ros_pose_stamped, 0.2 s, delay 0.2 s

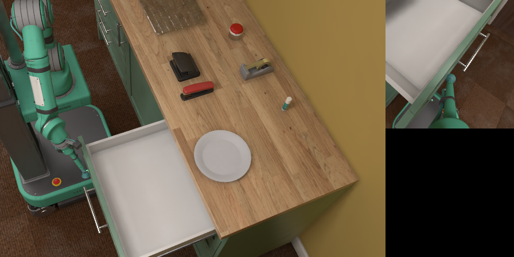R 61 -442 791, 24 -36 -90, -70 -70 10, 40. Camera 10 -1203 2485, 28 42 -87, 91 -40 10
pose: {position: {x: 0.0610, y: -0.4423, z: 0.7908}, orientation: {x: 0.905, y: -0.362, z: 0.183, w: 0.128}}
gripper: {position: 0.0400}

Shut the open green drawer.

pose: {position: {x: 0.1507, y: -0.4423, z: 0.7904}, orientation: {x: 0.921, y: -0.306, z: 0.216, w: 0.105}}
